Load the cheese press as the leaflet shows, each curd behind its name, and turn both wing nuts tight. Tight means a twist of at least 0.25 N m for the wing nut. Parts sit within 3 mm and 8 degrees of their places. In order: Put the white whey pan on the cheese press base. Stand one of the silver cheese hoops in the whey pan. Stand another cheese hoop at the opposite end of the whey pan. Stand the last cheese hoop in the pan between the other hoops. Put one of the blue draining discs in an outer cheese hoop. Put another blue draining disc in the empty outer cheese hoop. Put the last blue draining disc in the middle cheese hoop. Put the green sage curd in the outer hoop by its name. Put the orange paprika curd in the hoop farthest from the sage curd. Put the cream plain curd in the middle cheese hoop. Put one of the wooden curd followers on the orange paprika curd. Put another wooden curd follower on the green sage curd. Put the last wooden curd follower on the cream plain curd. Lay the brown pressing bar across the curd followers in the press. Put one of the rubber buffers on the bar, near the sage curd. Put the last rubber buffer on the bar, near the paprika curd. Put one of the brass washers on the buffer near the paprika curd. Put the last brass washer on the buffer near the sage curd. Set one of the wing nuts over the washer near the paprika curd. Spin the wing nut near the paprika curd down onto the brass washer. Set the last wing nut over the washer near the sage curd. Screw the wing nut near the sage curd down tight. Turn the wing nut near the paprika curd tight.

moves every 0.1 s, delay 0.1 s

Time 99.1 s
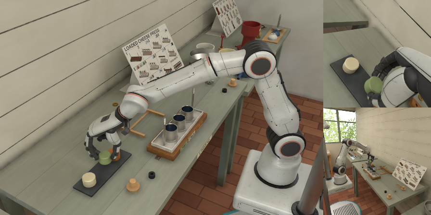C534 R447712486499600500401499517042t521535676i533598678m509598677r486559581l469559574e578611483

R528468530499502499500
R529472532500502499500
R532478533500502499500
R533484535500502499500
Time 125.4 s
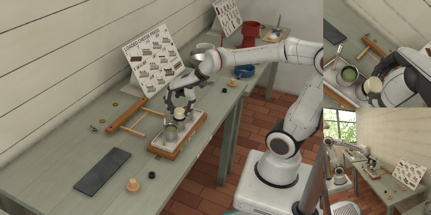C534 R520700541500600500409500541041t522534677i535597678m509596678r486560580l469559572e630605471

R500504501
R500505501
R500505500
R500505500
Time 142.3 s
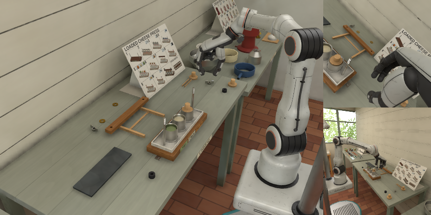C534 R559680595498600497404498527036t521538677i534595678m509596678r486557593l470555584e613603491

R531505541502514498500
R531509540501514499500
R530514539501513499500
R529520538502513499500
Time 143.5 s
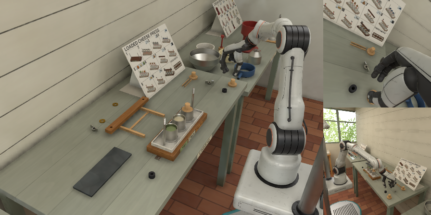C534 R595707642499600498433501575036t521538677i534595678m509596678r486557593l470555584e617612521

R516520520502508499500
R509512512502505499500
R504505505
hold
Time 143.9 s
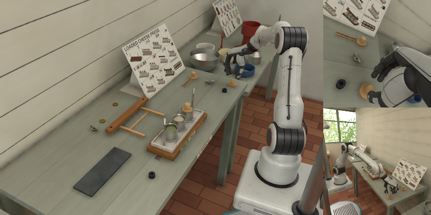C534 R601714650499600499441500581036t521538677i534595678m509596678r486557593l470555584e618616529

hold
hold
hold
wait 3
R500506498
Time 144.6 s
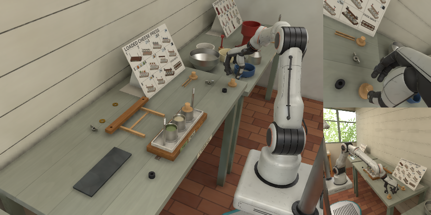C534 R601714650499600500441500581036t521538677i534595678m509596678r486557593l470555584e618616528

R501514497
R501518498
R501517499
R500514499
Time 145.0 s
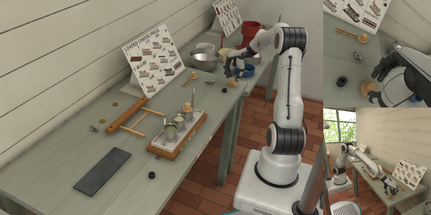C534 R601719649499600500441500581036t521538677i534595678m509596678r486557593l470555584e618617530

R500510498
hold
R500500499
hold
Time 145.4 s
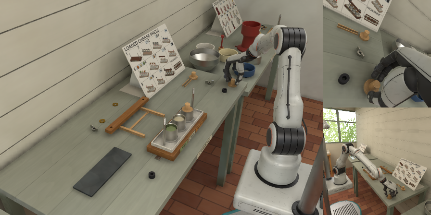C534 R601724649499600500441500581036t521538677i534595678m509596678r486557593l470555584e618618531

hold
Rt500504500i500496500m500498501
Rt500506500i500494500m500496501
Rt500506500i499493500m500495500
Rt500505500i499493500m500494500
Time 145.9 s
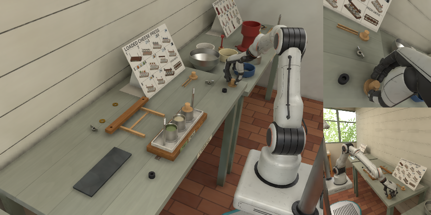C534 R601724649499600500441500581028t521542677i534590678m509593679r486557593l470555584e618618531

Rt500505500i500493500m500494500
Rt500505500i500493500m500494500
Rt500501499i500498499m500494499
Rt500500499m500494499
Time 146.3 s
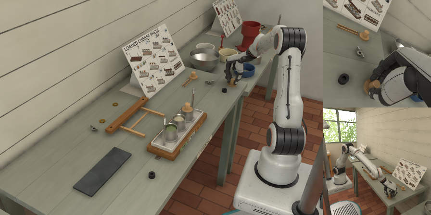C534 R601724649499600500441500581017t521546677i534584679m509586678r486557593l470555584e618618531

Rt501505499i500496499m500499499
Rt501511498i499494499m499499499r500500498l500501498
Rt501512498i499494499m499498499r500500496l501500496
Rr500500496l501501496
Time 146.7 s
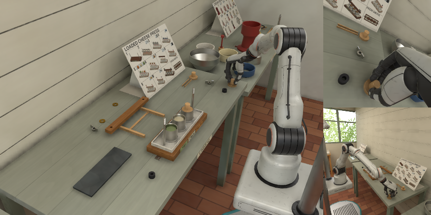C534 R601724649499600500441500581016t521547677i534583679m509584678r486557592l470556583e618618531

Ri499493498m500496498r500500496l501501496
Rr500500496l501501496
Rr500500496
R499498499t501511497r499501496l500501497
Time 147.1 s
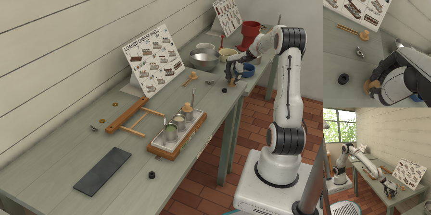C534 R601724649499600500441500581015t521547677i534583679m509584678r486557587l471557578e618618531

R497487497r499501496l500500497
R493476493r499501496l500501497
R483470483500498500500t502512497i498493498r500501497l500501497
R472471474500497500500m500495498r500502498
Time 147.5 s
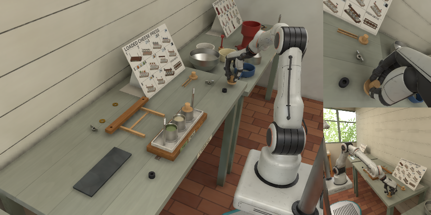C534 R599717647499600500441500581015t520547677i534583679m509584678r486558582l470558574e618616528

R466470469500497499500t502513496i498492497r500502498l500501499
R466471468500496499500
R466470468499496500500r499502499
R466471468499496501500
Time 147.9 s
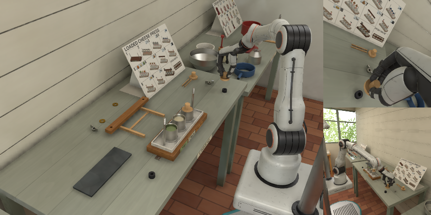C534 R585705635500600501437499578014t520548677i534583678m509584678r486560580l469559572e614609515

R465472468499496501500
R464474467499496500500
R463476466499496500500
R461481465499496500500
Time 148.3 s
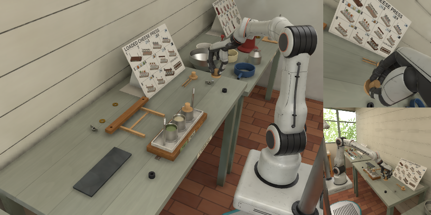C534 R570693621500600501433499574014t520548677i534583678m509584678r485561580l469559572e612605501

R460486464499496500500
R461492464499496501500
R461496463499496501500
R460498463499496501500
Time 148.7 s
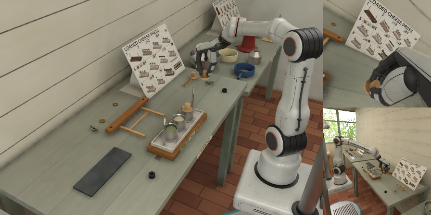C534 R553688606500600501429499571014t520548677i534583678m509584678r485561580l469559572e612603491

R459499463499496500500
R461499464499496500500
R461499464499496501500
R461500462499496501500
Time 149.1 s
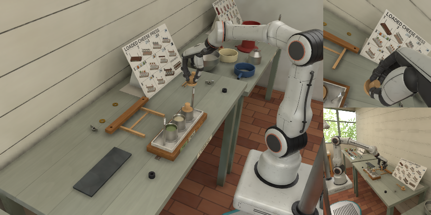C534 R535688590501600501425500566014t520548677i534583678m509584678r485561580l469559572e614603485

R466500459499496501500t503513497
R472499456500496501500
R480503452500496501500
R486506449499497501500
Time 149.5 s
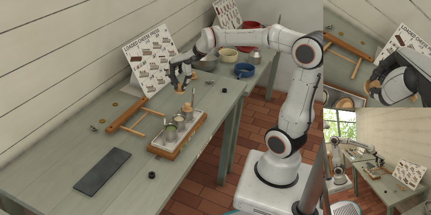C534 R522688575501600501422500563014t521548677i534583678m509584678r485561580l469559572e617603480

R490509448499497501500
R490510447499496501500
R490511448499496501500
R490511449499496500500
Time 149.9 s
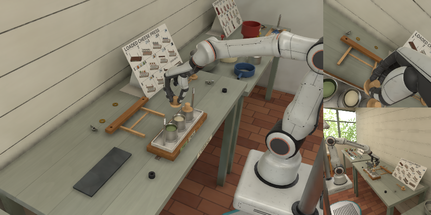C534 R516693549500600501419499558014t521548677i534583678m509584678r485561580l469559572e626604474

R490510451498496500500
R490510452498496500500
R492508461499497500500
R494506471499498500500
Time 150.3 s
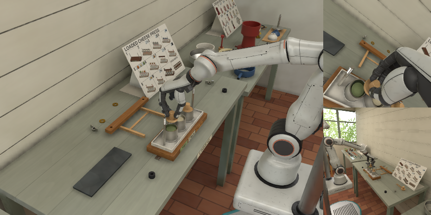C534 R511697528500600501416499554014t521548677i534583678m509584678r485561580l469559572e633605474

R497503485
hold
R501500500
hold
